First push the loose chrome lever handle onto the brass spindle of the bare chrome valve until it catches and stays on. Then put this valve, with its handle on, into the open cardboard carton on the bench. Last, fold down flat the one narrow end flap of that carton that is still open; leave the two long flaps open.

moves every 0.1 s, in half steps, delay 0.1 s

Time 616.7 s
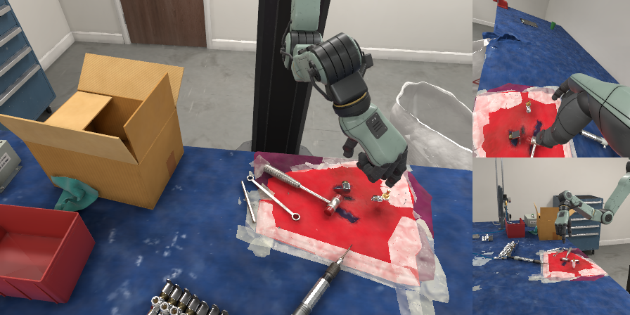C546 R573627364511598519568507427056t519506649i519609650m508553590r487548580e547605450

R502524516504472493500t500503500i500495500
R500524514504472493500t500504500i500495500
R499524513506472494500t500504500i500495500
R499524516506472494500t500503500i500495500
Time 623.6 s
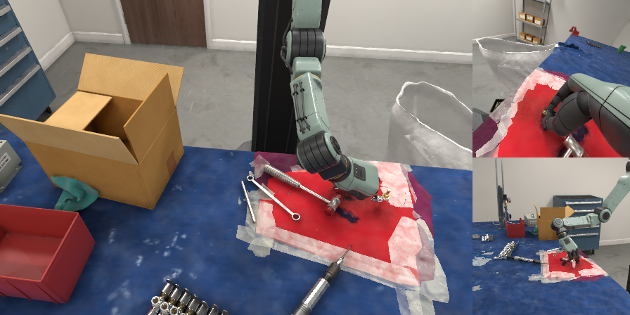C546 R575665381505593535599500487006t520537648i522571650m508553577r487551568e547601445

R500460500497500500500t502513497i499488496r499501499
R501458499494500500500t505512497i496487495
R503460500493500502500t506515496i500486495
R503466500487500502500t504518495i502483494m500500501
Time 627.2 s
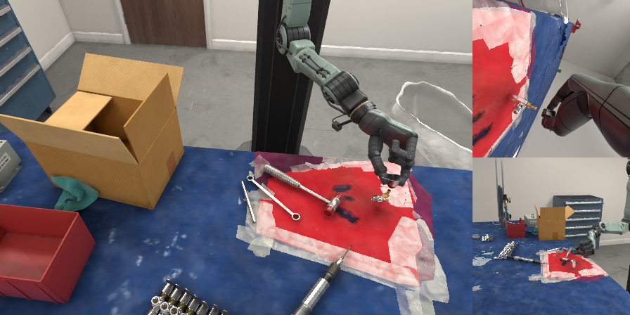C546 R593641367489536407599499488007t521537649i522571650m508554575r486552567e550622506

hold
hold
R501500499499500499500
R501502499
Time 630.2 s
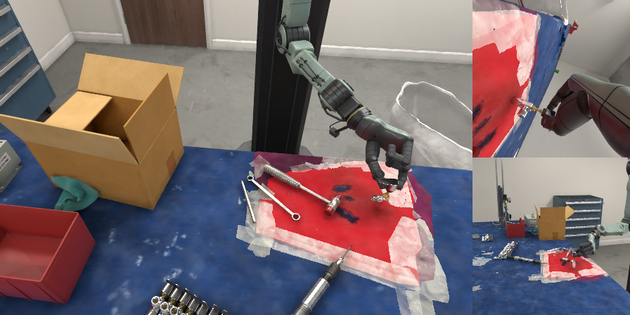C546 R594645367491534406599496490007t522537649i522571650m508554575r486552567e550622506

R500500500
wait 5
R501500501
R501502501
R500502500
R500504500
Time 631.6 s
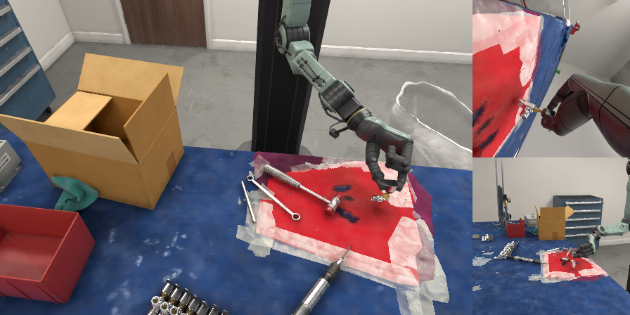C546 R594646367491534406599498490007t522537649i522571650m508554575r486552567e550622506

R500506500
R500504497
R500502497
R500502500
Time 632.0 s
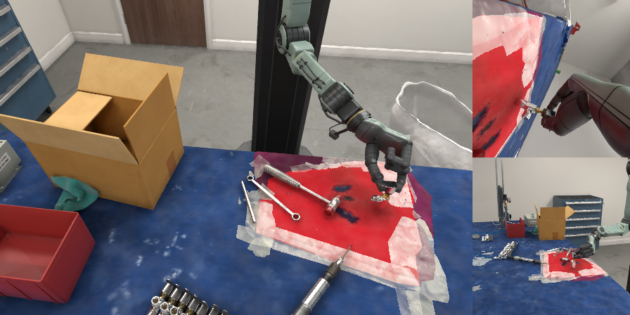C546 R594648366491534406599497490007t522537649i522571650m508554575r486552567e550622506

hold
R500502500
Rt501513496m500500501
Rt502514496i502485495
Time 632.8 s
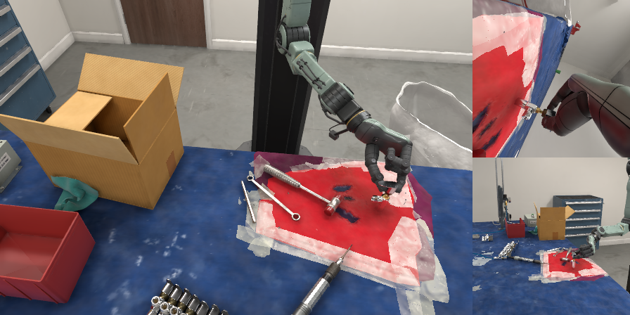C546 R594648367491534406599498490007t521537649i521571650m508554576r486552567e550622506

R497498500t502513497i502487496
R499496499
hold
hold
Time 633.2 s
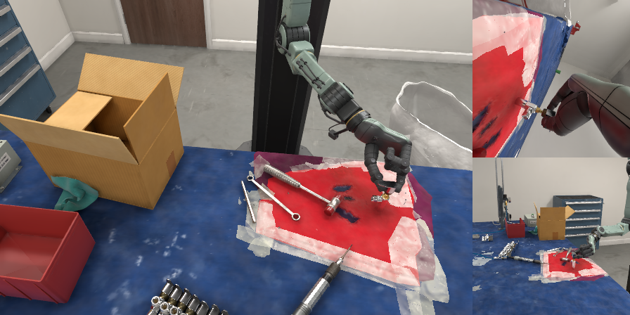C546 R594648367491534406599498490007t521537649i521571650m508554576r486552567e550622506

hold
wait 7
R500502500
R500504500
R500504500
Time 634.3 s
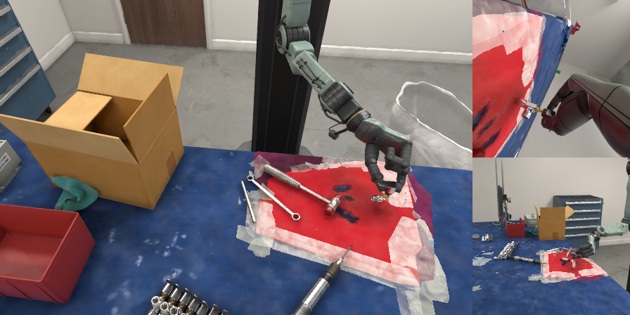C546 R594648367491534406599498490007t522537649i521572650m508554576r486552567e550622506

hold
hold
R500504500t502516495i503483494
Rt502519494i503481493
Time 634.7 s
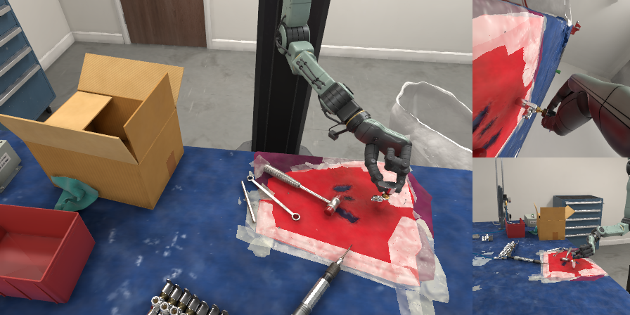C546 R594648367491533406599498490007t521537649i521572650m508554576r486552567e550622506

Rt503521493i504478491
Rt504524492i504475490
Rt504526490i505473488
Rt505528490i506472488
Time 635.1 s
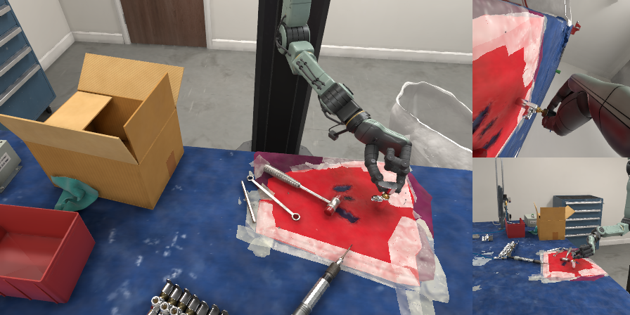C546 R594648366491533406599497490006t520537649i521571650m508554576r486552567e550622506

hold
hold
hold
hold
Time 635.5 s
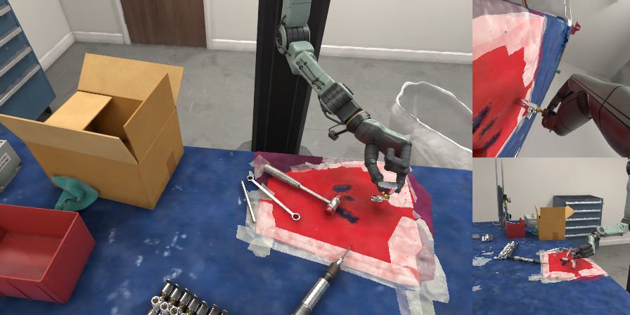C546 R594648366491533406599497490006t521537649i521571650m508554576r486552567e550622506

R500502500
R499500501
R499498501
R500496500
Rt503525491i504475490
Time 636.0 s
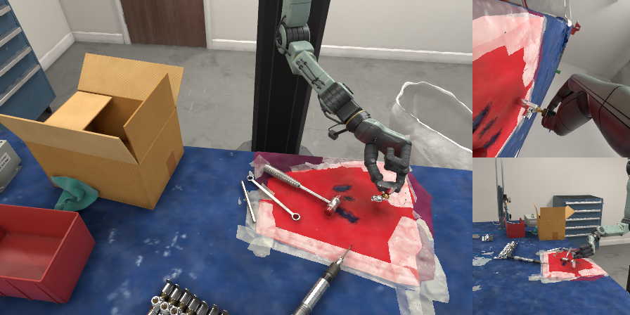C546 R593648367491534406599498490006t522537649i521571650m508554576r486552567e550622506

R501496499t502518495i503482494m500500499
R501498501t501512497i502487496
hold
hold
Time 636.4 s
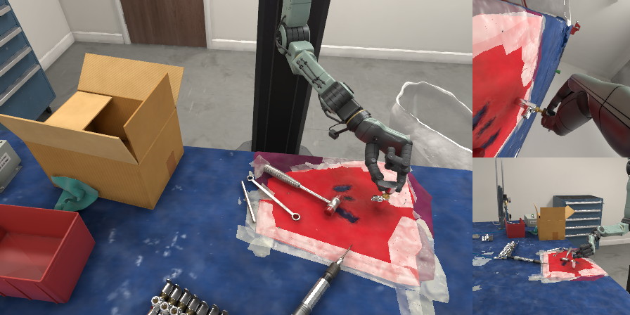C546 R594647367491534406599497490007t522537649i521571650m508554575r486552567e550622506

Rm500500501
hold
hold
hold
R499500499
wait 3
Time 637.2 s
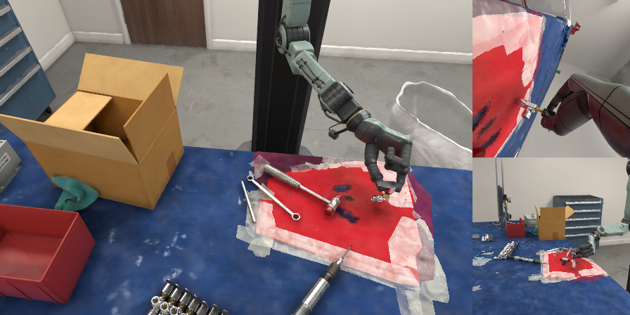C546 R594647367491534406599497490007t522536649i521571650m508554576r486552567e550622506

hold
R500500500499500501500
R500500500497500503500
R500502500497500503500
R500502500497500503500t500513496
R501502501496500501500
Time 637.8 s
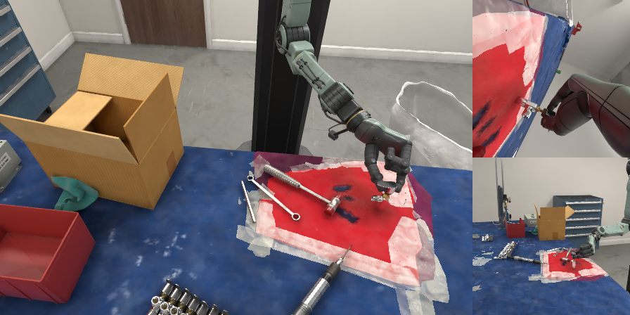C546 R594647366490532406599499490007t522536649i521571650m508554576r486552567e550622506

hold
R500500500499500501500
hold
hold
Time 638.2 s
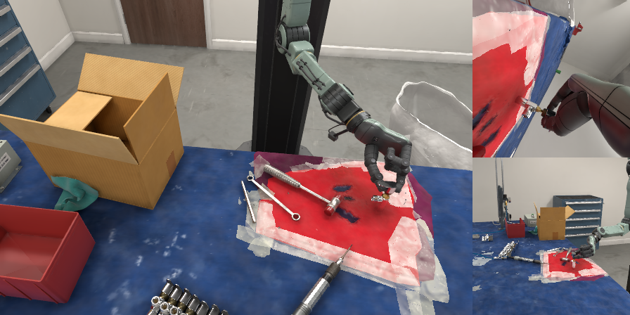C546 R594648367490530405599500490007t522537649i521571650m508554576r486552567e550622507

hold
hold
hold
hold
hold
R501500501
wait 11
R500502500
hold
hold
R499500501
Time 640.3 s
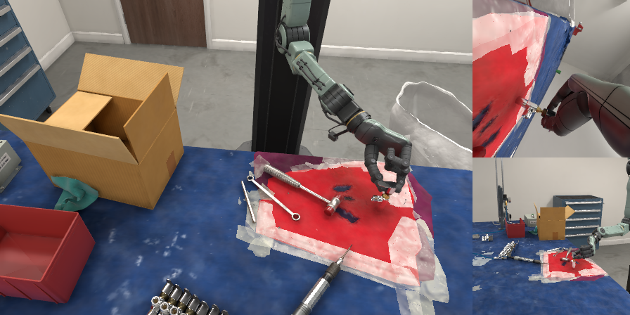C546 R594648367490530405599500490007t522537649i521571650m508554576r486552567e550622507

hold
hold
R500502500
hold
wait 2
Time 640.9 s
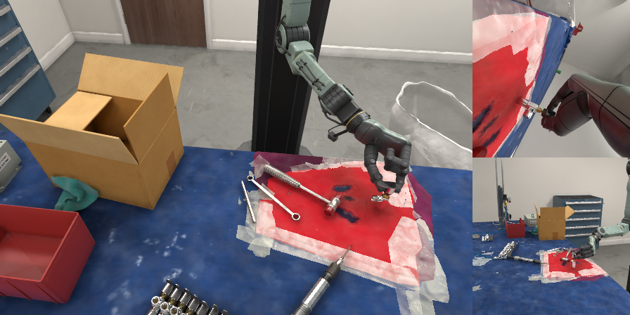C546 R594648367490530405599500490007t522537649i521571650m508554576r486552567e549622507

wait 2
Rt499513497i502486495
hold
R500502500
R500504500
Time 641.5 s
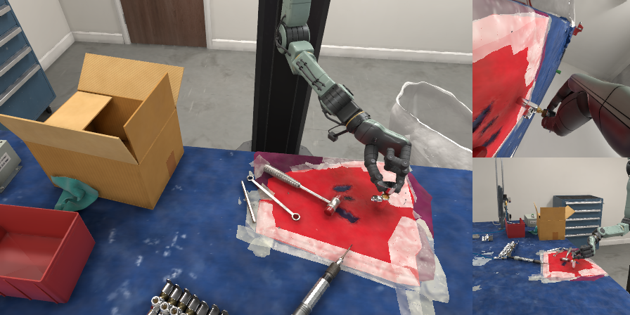C546 R594648367490530405599500490008t520536649i521570650m508554576r486552567e550622507

R500504500
R500504500
R500504500t502514496i502488496
R501504499
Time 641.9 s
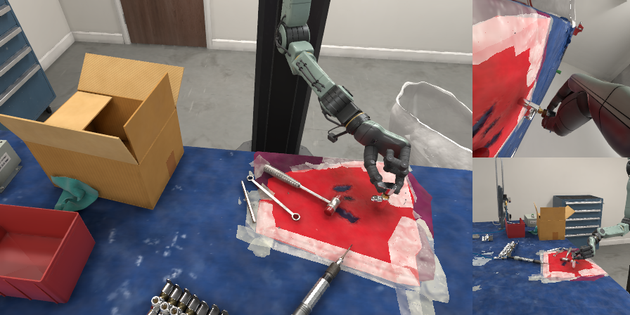C546 R594649367490530405599500490008t520536649i521570650m508554576r486552567e550622507

R501504499
R500504500
R500504500
R500504500
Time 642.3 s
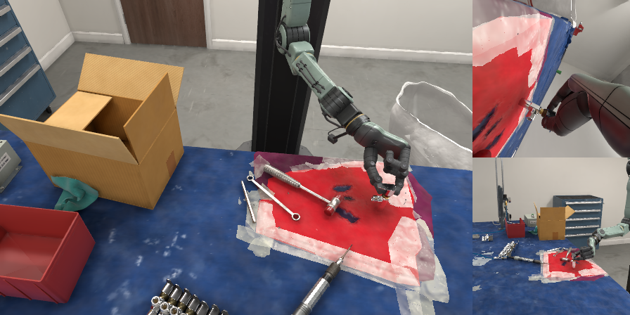C546 R594650367490530405599500490007t521536649i521571650m508554576r486552567e550622507

hold
R500504500
hold
Rt502515496i502486495
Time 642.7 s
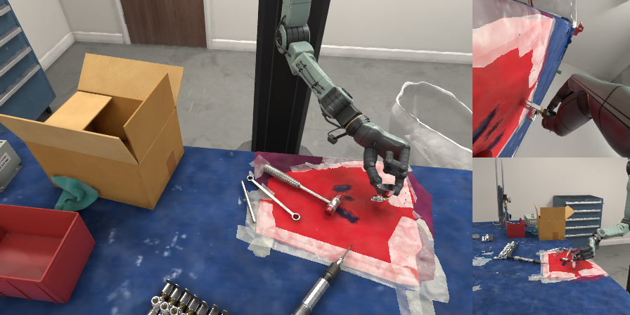C546 R594651367490530405599500490007t520536649i521571650m508554576r486552567e550622507

Rt503518495i503483494
Rt503521494i503480493
Rt504523492i504477491
Rt504526491i505475489
Rt504529490i505472488
R500504500t504528490
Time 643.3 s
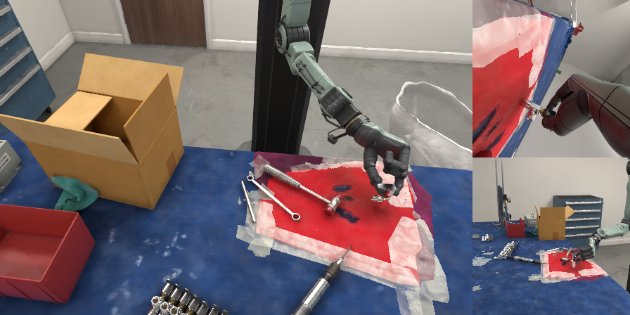C546 R594650367490530405599500490006t521537649i526571650m508554576r486552567e550622507

Ri500472487
R500506500500500497500t506528490
R499506499
R499504499499500496500
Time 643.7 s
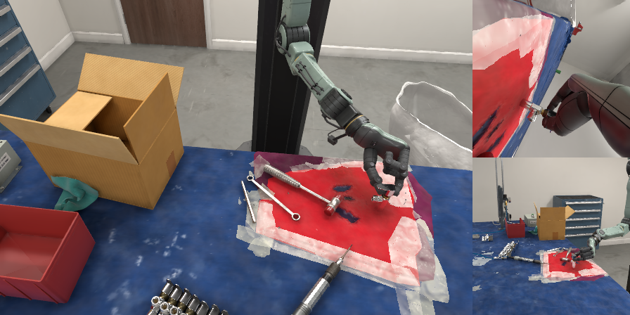C546 R594651367490530405599498489007t520537649i521570650m508554576r486552567e550622507

R500504500500500494500
R499506501500500494500i505473488
hold
R499506499501500499500
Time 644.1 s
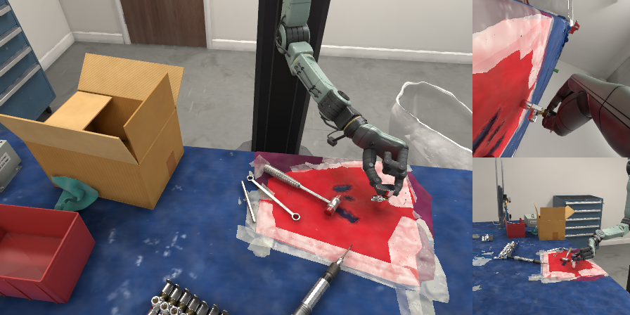C546 R594651367491529405599495489006t520537649i522570650m508554576r486552567e550622507

R500506500501500499500
hold
Rt508529490
hold
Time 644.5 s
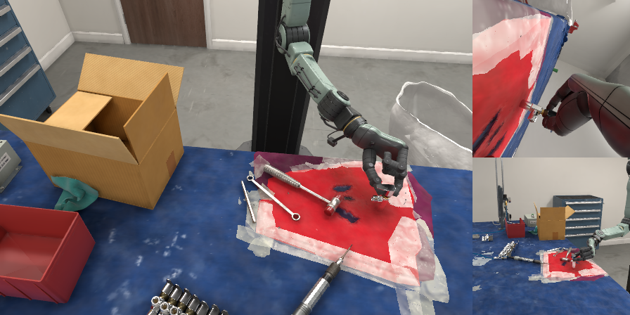C546 R594651367492529405599494489006t519537649i523571650m508554576r486552567e550622507

hold
R500508500
hold
R500510500
Rt509529489
R500512500
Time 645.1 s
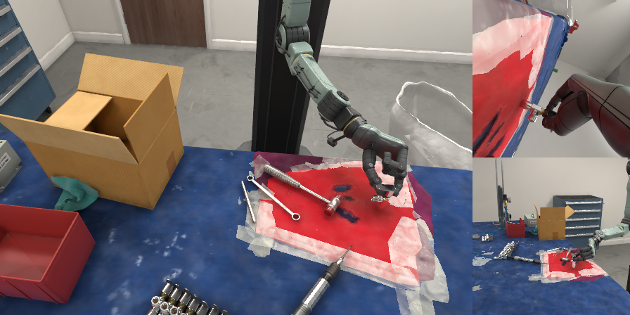C546 R594651367492529405599494489006t520537649i523571650m508554576r486552567e550622507

hold
R500514500
hold
hold
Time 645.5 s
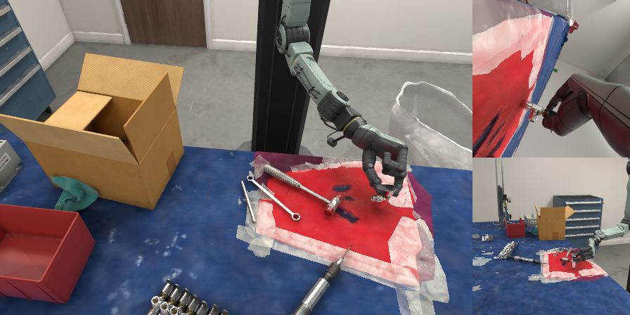C546 R594652366492529405599494489006t520538648i523571650m508554576r486552567e550622507

Rt510528489
R500514500
R500516500
R500518503
R500516503
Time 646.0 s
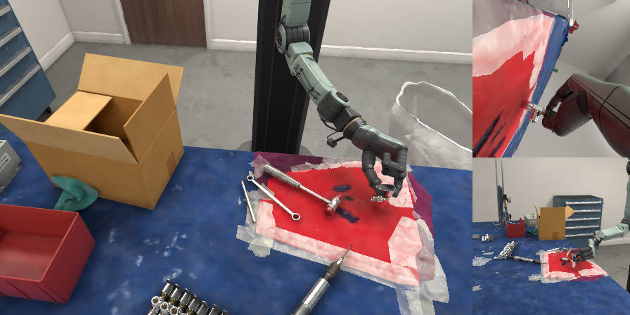C546 R594653367492529405599494490000t524545646i524562647m508554576r486552567e550622506

R500506500t497519493i502483492
hold
R500508500t495494503i498508504m499498514r501496513
R500510500t496497503i497505503
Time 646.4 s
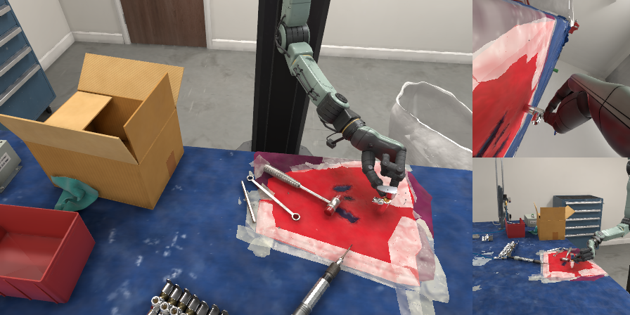C546 R594653367492529405599494489000t523548646i524561647m508554576r486552567e550622507

Rt497500502i498503502
Rt499504501i500497501
R500504500t500505500i501495500
Rt501507498i502492497m500500499r500501499
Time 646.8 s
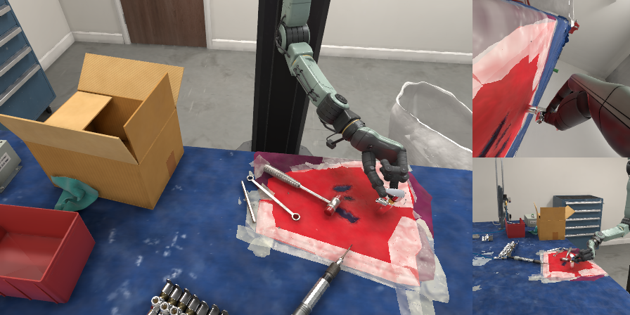C546 R594654367492529405599494489000t519547649i522566651m507552590r487548580e550622507

Rt502518493i504480492m501500497r500501497
R500502500500500500500t502519494i503481493m501500496r500500496
Rt501511497i501492497m500500496r500500496
Rt501507498i500498499m500500497r500501497
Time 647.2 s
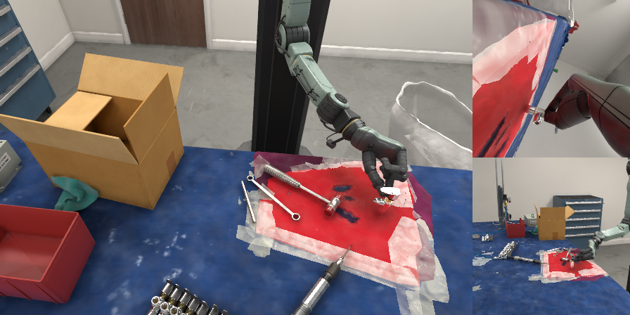C546 R594654367492529405599494489000t519547649i523560650m508552586r487548576e550622507

Rt501503500i500502501m499500500r500500501
Rm500500503r500500503
R500498500t501504499m500500504r500499504
Rt501504499i500498500
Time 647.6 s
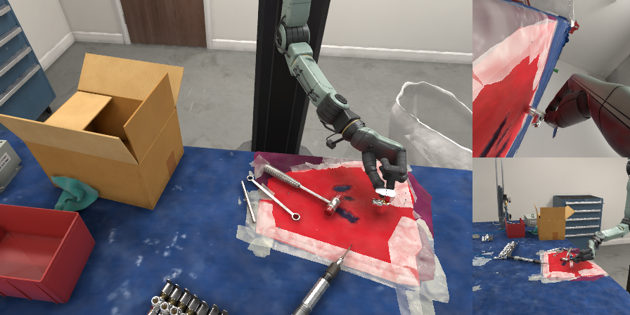C546 R594654367492529405599494489000t519548650i523563651m508552587r487549577e550622507

Rt501505498i500496499m500500501r500500501
Ri500496499m500500499r500500499
Ri501495499
Rm500500498r500500498
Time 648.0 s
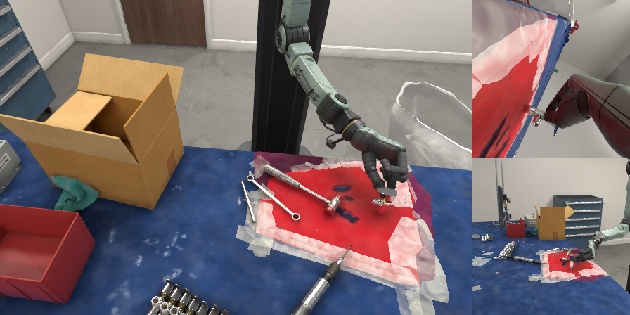C546 R594654367492529405599494489000t519549649i522564651m508552588r487548578e550622507

hold
Rm500500498r500501498
Rm500500498
Rr500501498
Rm500500499r500500499
Ri501496499m500500499
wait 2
Rt500503499i500497499
hold
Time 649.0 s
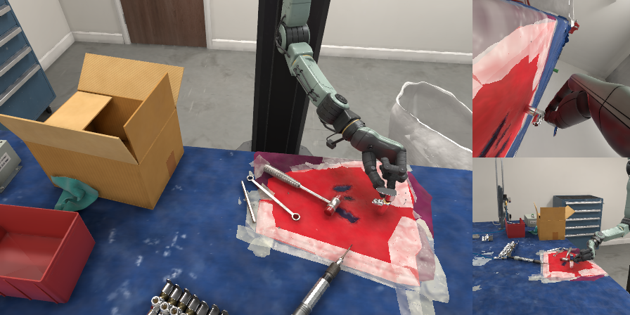C546 R594654367492529405599494489000t519549649i523563651m508552584r487549575e550622507

Rt500502499i500499500m500500501r500500501
Rm500500502r500500502
Rm500500503
Rt501504498i501496498m500500501r500499500
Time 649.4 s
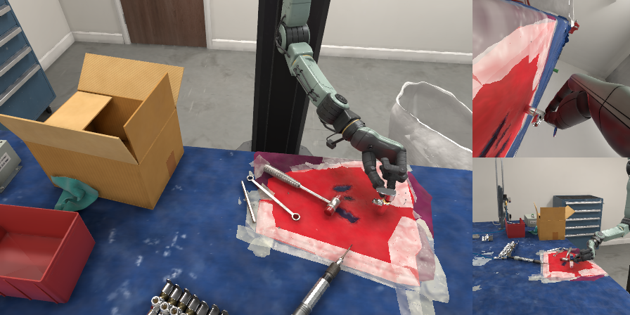C546 R594654367492529405599494489000t519548649i523564651m508552585r487549576e550622507

Rm500500498r500500498
Ri500496499m500500497
R500500503i500497499r500501498
R500500506
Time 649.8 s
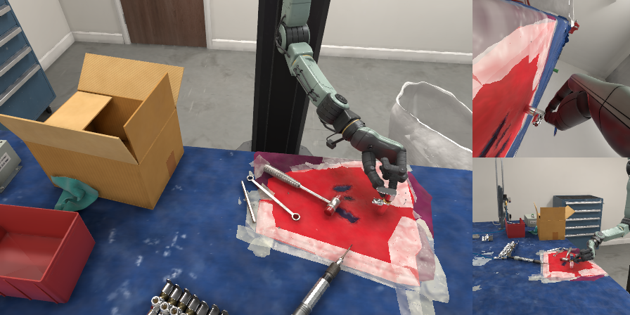C546 R594654367492529405599494489000t519549648i523564651m508552584r487549575e550622507

R502498510m500500499
R503494511t500503499i500501500m500500501r500500501
R503490511503500500500t500502500i500503501m500500503r500499503
R502486510t500496500i499509502m500500506r500499506
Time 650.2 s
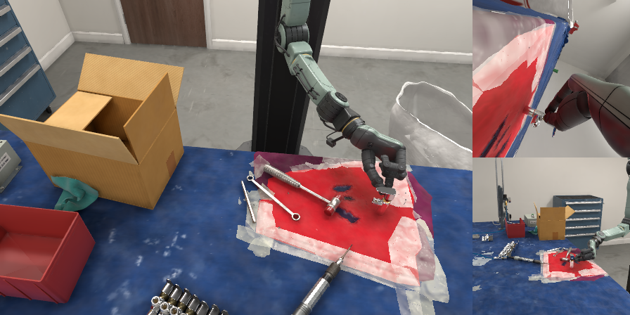C546 R594653369492529405599494489000t519547648i523561650m508552583r487550574e549622509

R502482507503500500500t500499500i499506501m500500505
R501480504504500499500t500496500i499507500
R501478504507500498500t501500500i499504500
R500478503506500500500t500497500i499505499
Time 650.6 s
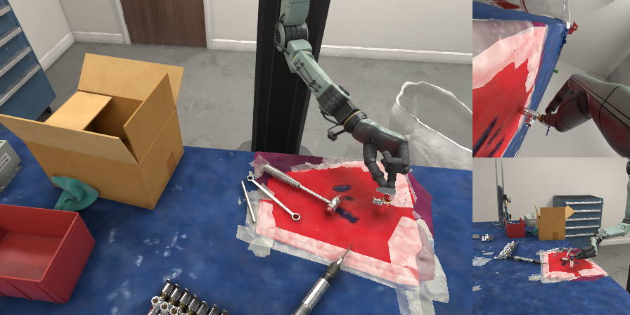C546 R594650370492532406599494489000t518544648i523565651m508552589r487549580e549622510

R500478503506500500500t500499500
R500480503506500500500t500496500i499505500
R499480501504500499500t501498500i500502500
R499484501504500499500t500495500i499504500
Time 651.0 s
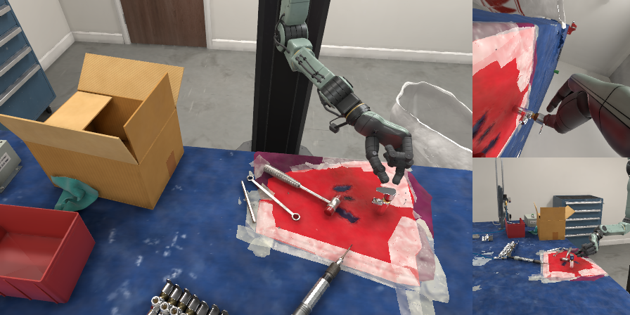C546 R594645371492536407599494489000t519542648i522570650m508552589r487549580e549622510

R499488501t500499500i499502500
R499492501503500500500t500496500i499505500
R499494501t500494500i499507500
R500496500t501491500i499510500
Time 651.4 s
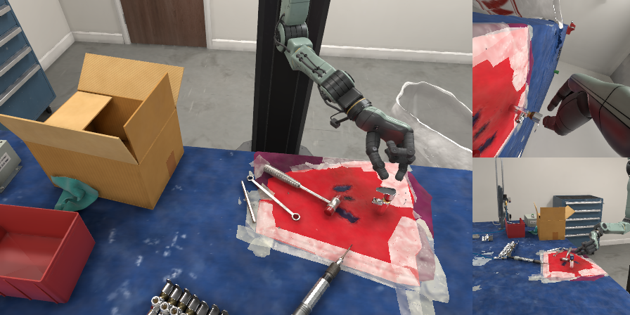C546 R594643372492539408599494489006t519539648i521574650m508552589r487549580e549622510

Rt501490500i499510500
Rt500493500i499507500
hold
hold
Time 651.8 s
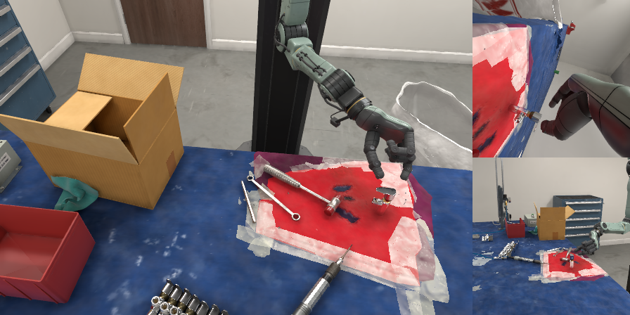C546 R594642372492539408599494489022t520528648i520585650m508552589r487549580e549622510

R500498500501502499500
R500498500503504497500
R501498499503506494500
R503496500504510493500
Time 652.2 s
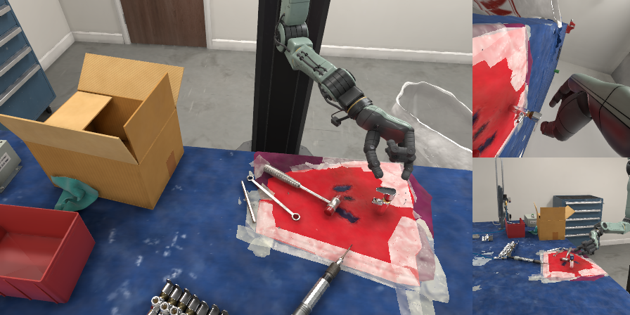C546 R594642372491540409599493487024t519527648i520586650m508552589r487549580e549622510

R503494500507514490500
R503492500510518487500
R503490497511522486500
R503490497511522483500
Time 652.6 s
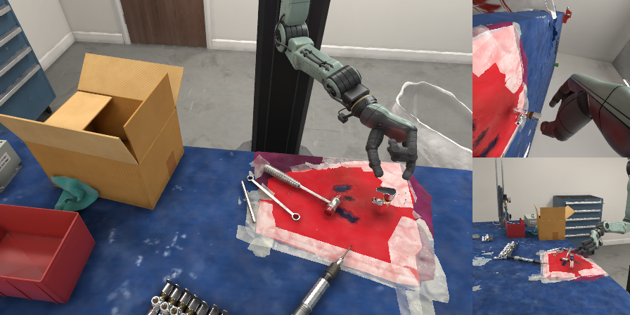C546 R594641372485546412596487477024t519527648i520586650m508552589r487549580e549622510

R503490497511522483500
R501490496514524483500
R503488494512524481500
R501488496512524481500
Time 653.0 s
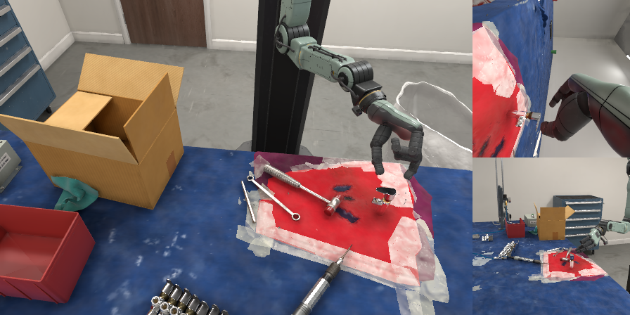C546 R594640372477556421588478458024t519526648i520586650m508552589r487549580e549622507

R501490496514524483500
R501490496511526483500
R501492499511526483500
R500492497514524483500
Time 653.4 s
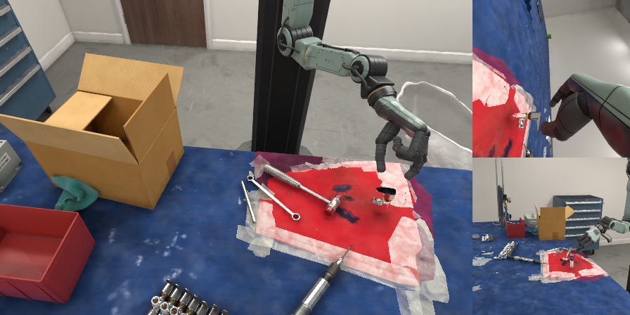C546 R594638371471567432575471440024t519526648i520586650m508552589r487549580e551622503

R501494496514524483500
R501496493511524483500
R501498493511524483500
R501500496514524483500
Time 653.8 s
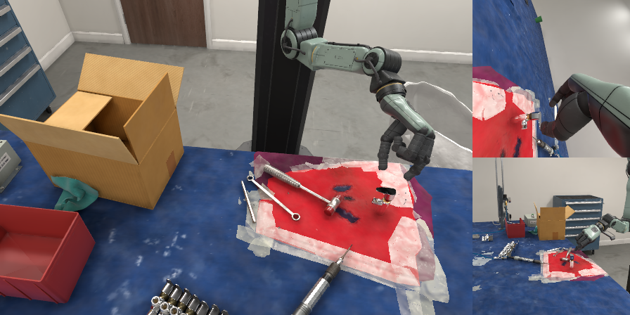C546 R594638371469577444558469425024t519526648i520586650m508552589r487549580e554622498

R501498496514524483500
R499498496513524484500
R499500496513524484500
R500500494512524481500
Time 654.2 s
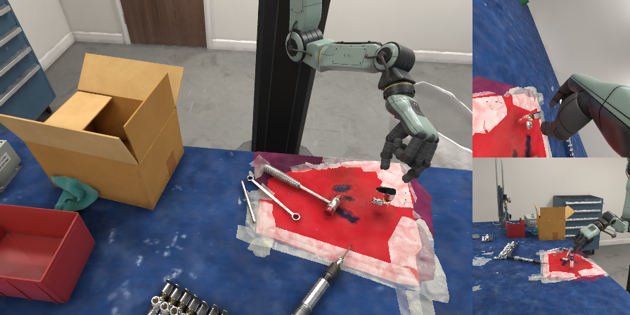C546 R595638371471586458539471413024t519526648i520586650m508552589r487549580e558621492

R498500493512524481500
R498500493513524484500
R497498494513524484500
R498498493514524483500
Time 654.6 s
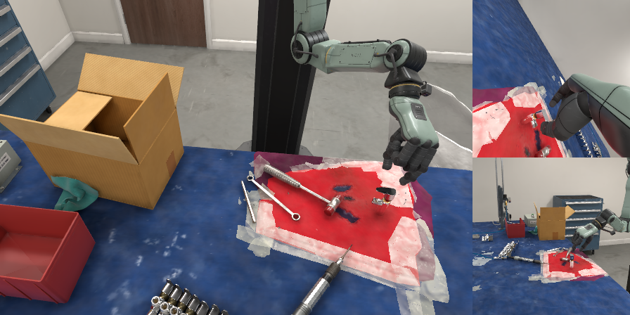C546 R595639371477593472518476405024t519526648i520586650m508552589r487549580e561619486

R497500494514524483500
R497500494512524481500
R497500494511524483500
R499502496513522484500
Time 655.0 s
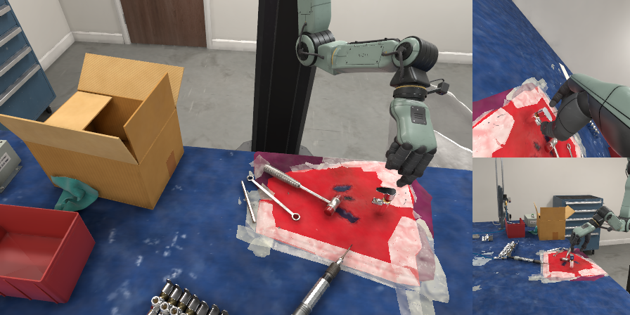C546 R595639370486598485497484401024t519526648i520586650m508552589r487549580e564617479

R499506496511520486500
R497510497511520486500
R499510499508516489500
R497510500506512491500
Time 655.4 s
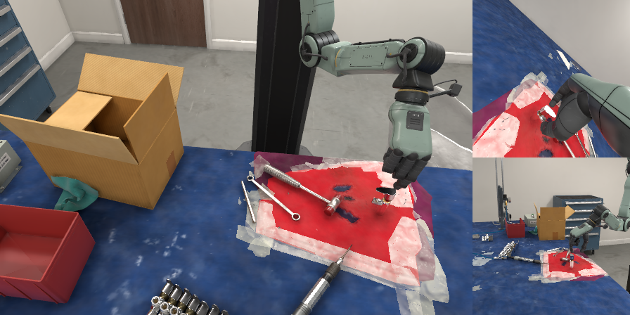C546 R595640370496600495479495402024t519526648i520586650m508552589r487549580e565615474

R499510501506508494500
R500506500503504497500
R499502499501502499500
hold
